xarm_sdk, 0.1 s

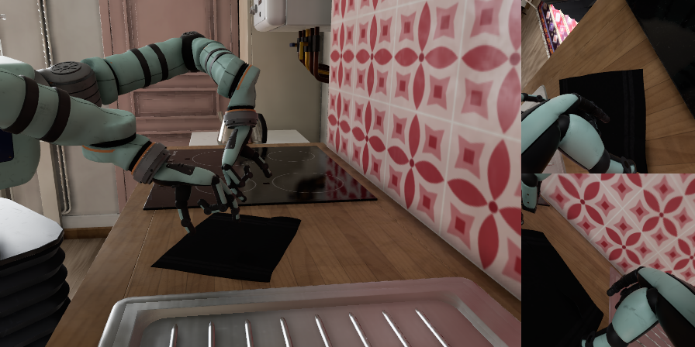R 506 208 72, 24 18 -95, 78 55 30, 41, tips 12 3 104, 13 76 105, 5 37 62. L 438 392 76, 41 39 -82, 17 85 50, 40, tips 13 -4 104, 13 -76 105, 5 -36 62. Camera 955 -233 323, -60 75 -27, 78 62 0
right.set_servo_cartesian([506.2, 208.0, 71.8, 162.6, -0.2, 125.4])
right.set_gripper_position(431)
right.move_thumb(12.4, 2.9, 104.4)
right.move_index(12.6, 75.8, 104.9)
right.move_middle(5.3, 36.8, 62.2)
left.set_servo_cartesian([438.3, 392.2, 76.1, 148.9, 16.4, 158.8])
left.set_gripper_position(419)
left.move_thumb(13.0, -3.6, 104.3)
left.move_index(12.8, -75.5, 105.4)
left.move_middle(5.3, -36.3, 62.2)

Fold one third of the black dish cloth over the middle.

right.set_servo_cartesian([502.3, 206.4, 71.1, 163.7, -0.2, 124.4])
right.set_gripper_position(434)
right.move_thumb(12.7, 2.6, 104.3)
right.move_index(12.7, 76.0, 104.9)
right.move_middle(5.3, 36.7, 61.9)
left.set_servo_cartesian([434.7, 390.1, 76.9, 151.2, 15.5, 167.9])
left.set_gripper_position(422)
left.move_thumb(13.2, -3.4, 104.3)
left.move_index(12.9, -75.8, 105.4)
left.move_middle(5.2, -36.5, 61.9)
